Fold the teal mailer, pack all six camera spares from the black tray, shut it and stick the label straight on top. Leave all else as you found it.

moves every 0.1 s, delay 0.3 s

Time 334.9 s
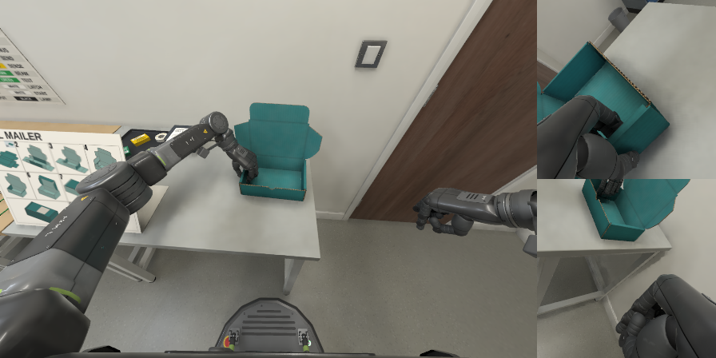C548 R593598302500600501442499582000t521544581i517548624m506544574r490540567l478539560e627592223 L477626365494600501406494533003t516462623i519443624m503445621r487447620l473442609e422573310

L497500503
hold
hold
hold
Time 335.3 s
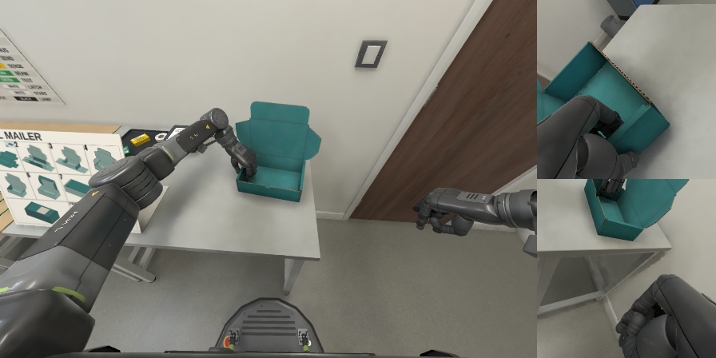C548 R593599302500600501442499582000t521544581i517548624m506544574r490540567l478539560e627592223 L475626368495600501409495540003t516462623i520443624m503445621r488447620l473442609e427571312

Lt498486495i500507497m501504498r500501500
Lt500499500i500501500m500501500r500501500
Lt500501500i500499500m500499500r500499500l500499500
Lt500501500i500498500m500498500r500498500l500498500
Lt499501500i500498500m500498500r500497500l500497500
Lt499502500i500497500m500497500r500497500l500496500
Lt499511500i500490501m500490502r500488501l499489500
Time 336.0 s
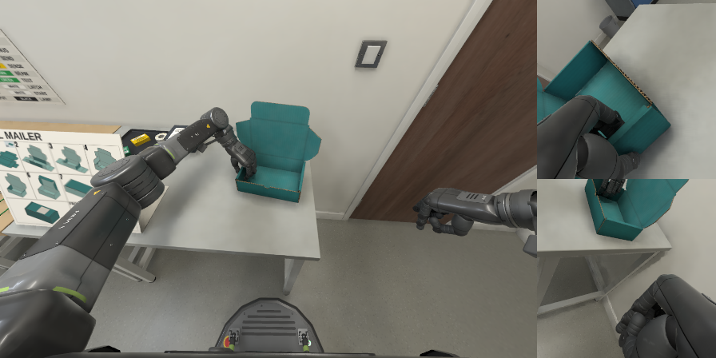C548 R593599302500600501442499582000t521544581i517548624m506544574r490540567l478539560e627592223 L475626369495600502409494540007t516464624i521441625m503444622r488447620l473442609e427571312

Lt500514500i500487501m500485503r500483501l499486501
Lt500512500l500489500
Li500496500r500492500l500494500
hold
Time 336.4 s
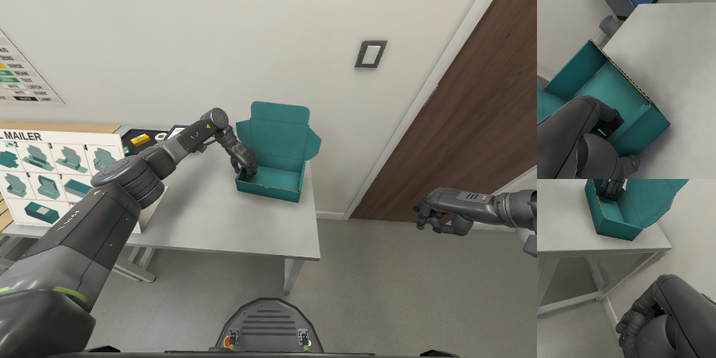C548 R593598302500600501442499582000t521544581i517548624m506544574r490540567l478539560e627592223 L475626369494600501409494540020t515471624i521434625m503437623r488438621l472433609e427571312

Lm501499500l500499500
hold
hold
hold
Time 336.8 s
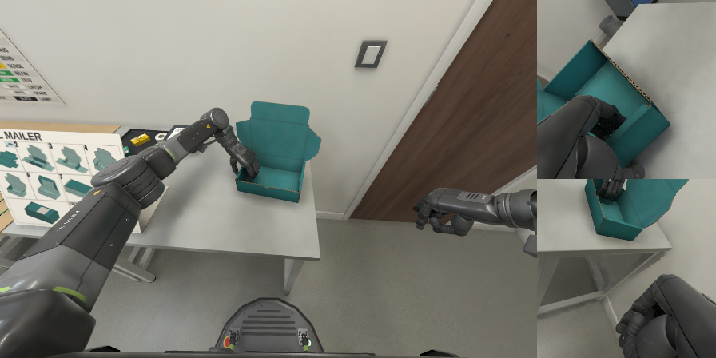C548 R593599302500600501442499582000t521544581i517548624m506544574r490540567l478539560e627592223 L475626369494600501409494540038t515480624i521427625m504427625r488427621l472425609e427571312

hold
hold
L497499499
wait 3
L499491499
L499483498
L498475498
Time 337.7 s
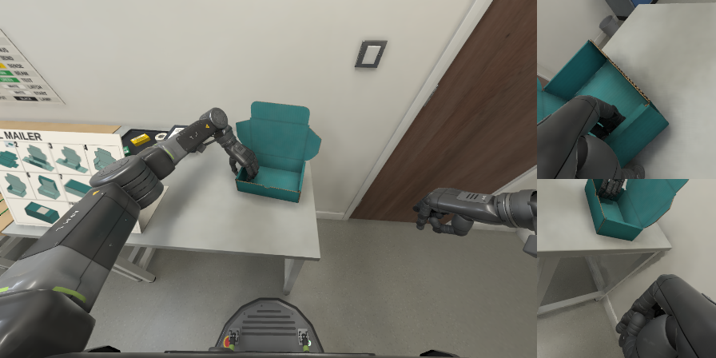C548 R593599302500600501442499582000t521544581i517548624m506544574r490540567l478539560e627592223 L474626369495600502409494540038t515480624i521427625m504427625r488427621l472425609e427571312

L498473497
L498472497
L498473495
L497475490500499499500
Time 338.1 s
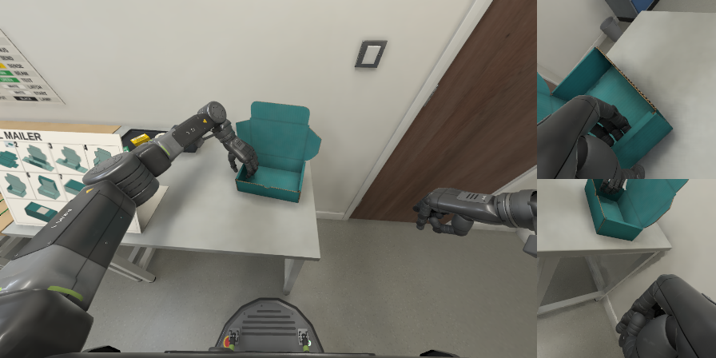C548 R593599302500600501442499582000t521544581i517548624m506544574r490540567l478539560e627592223 L474618368495600502409494540038t515480624i521427625m504427625r488427621l472425609e424568312

L495476483499497497500
L493478471498493494500
L492480461496490491500
L493486456496489491500
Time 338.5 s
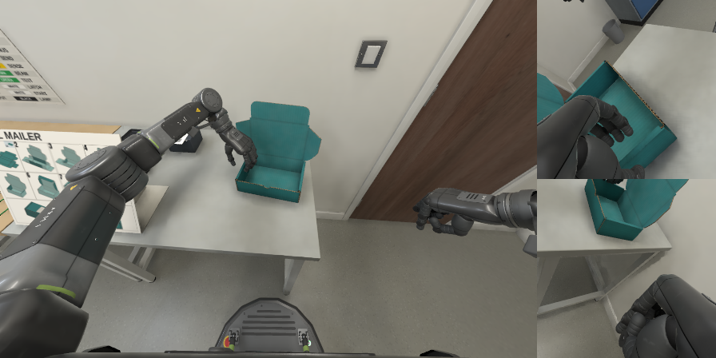C548 R593599302500600501442499582000t521544581i517548624m506544574r490540567l478539560e627592223 L473608364496600502408496539038t515480624i521427625m504427625r488427621l472425609e418565310

L495492455497489491500
L498498453498489491500
L498500451498489491500
L498500450498490492500
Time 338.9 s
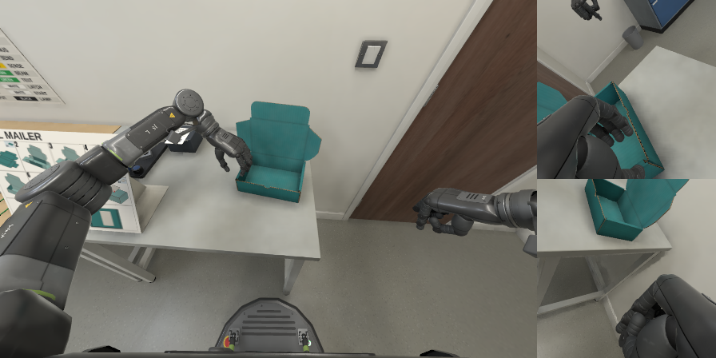C548 R593598302500600501442499582000t521544581i517548624m506544574r490540567l478539560e627592223 L472602351506600498404506527038t515480624i521427625m504427625r488427621l472425609e404568303

L497500451498490492500
L497500453498491493500
L498501457498491493500
L498501464499493494500
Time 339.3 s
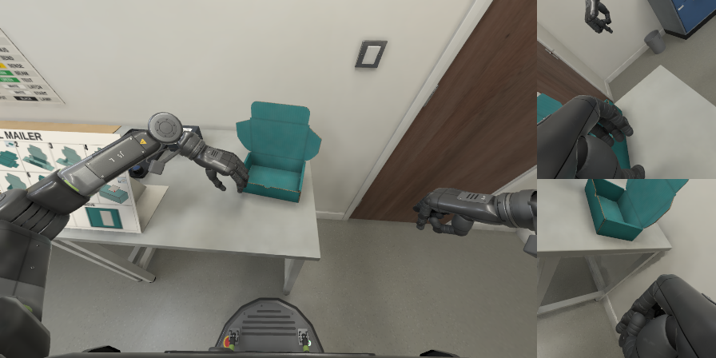C548 R593598302500600501442499582000t521544581i517548624m506544574r490540567l478539560e627592223 L472602332517599498402517513038t515480624i521427625m504427625r488427621l472425609e388572290

L499502473499495496500
L499501485
hold
hold
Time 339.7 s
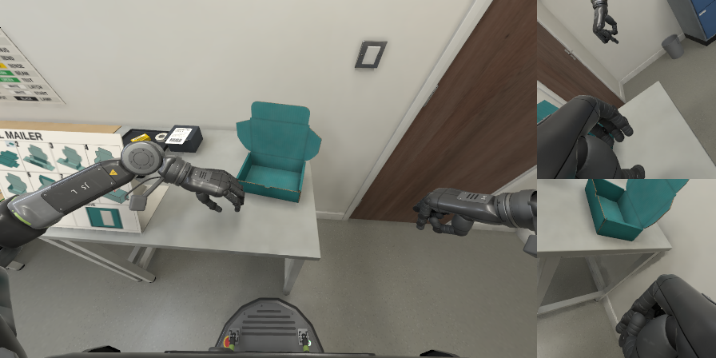C548 R593598302500600501442499582000t521544581i517548624m506544574r490540567l478539560e627592223 L472603314526597500403526501038t515480624i521427625m504427625r488427621l472425609e376572273

hold
hold
hold
hold
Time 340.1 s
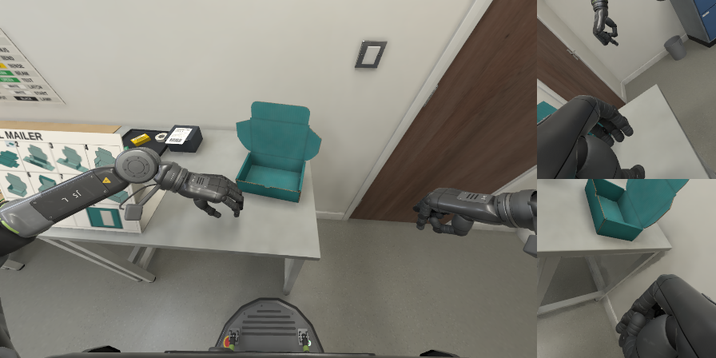C548 R593598302500600501442499582000t521544581i517548624m506544574r490540567l478539560e627592223 L472603313526597499403526500038t515480624i521427625m504427625r488427621l472425609e375571272

L500501501
hold
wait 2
Ri500501501
Rt499500507i499509503m500500504
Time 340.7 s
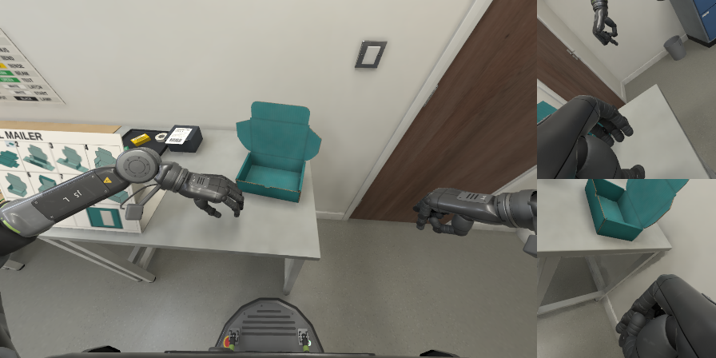C548 R593598302500600501442499582000t521544581i517548624m506544574r490540567l478539560e627592223 L472603313526597499403526500038t515480624i521427625m504427625r488427621l472425609e375572272

Rt498492529i499524505m499504522r500498513l501498505
Rt495468542i500544502m498526543r499511539l500500526
Rt495449533i503543499m499551544r497547553l497525546
Rt497456514i502529497m499551526r498564539l493555539
Rt499473500i502514497r499547516l494559516
Ri503512497m500517500r500520500l499536498
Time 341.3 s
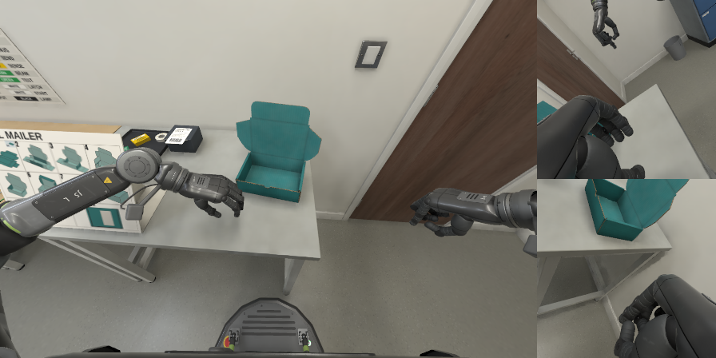C548 R593598302500600501442499582027t518526618i517580629m505557610r489542596l478536578e627592223 L472603313526597499403526500038t515480624i521427625m504427625r488427621l472425609e375572272

Rt499495499m500509500r500511498l501514495
Rr500508498l500508496
hold
hold
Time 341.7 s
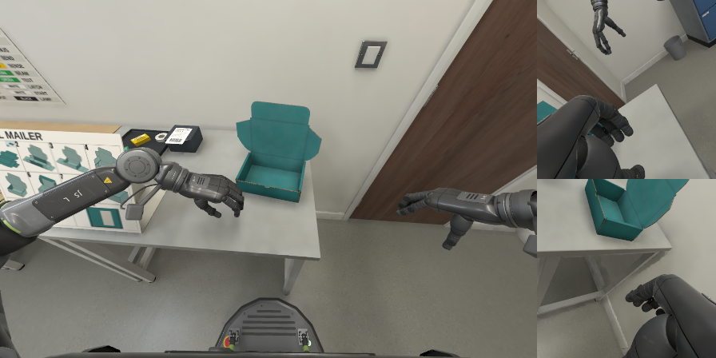C548 R593598302500600501442499582096t515489623i520601626m504603626r488599623l472598606e627592223 L472603313526597499403526500038t515480624i521427625m504427625r488427621l472425609e375572272

B500500506
B500500516
B500500528
B500500538
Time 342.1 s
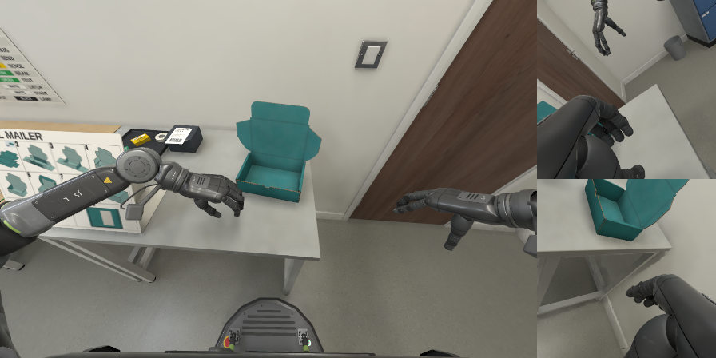C548 R593598302500600501442499582096t515488623i521605625m504606626r488607622l472604602e627592224 L472603313526597499403526500038t515480624i521427625m504427625r488427621l472425609e375572272

B500500549
B500500558
B500500567
B500500572
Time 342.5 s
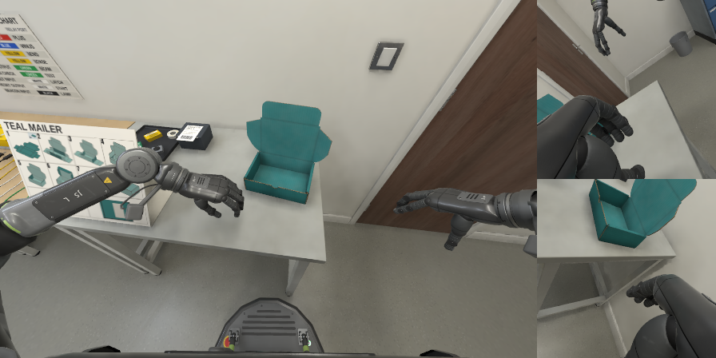C548 R593598302500600501442499582096t515488623i521605625m504606626r488607622l472604602e627592223 L472603313526597499403526500038t515480624i521427625m504427625r488427621l472425609e375572272

B500500577
B500500581
B500500583
B500500582
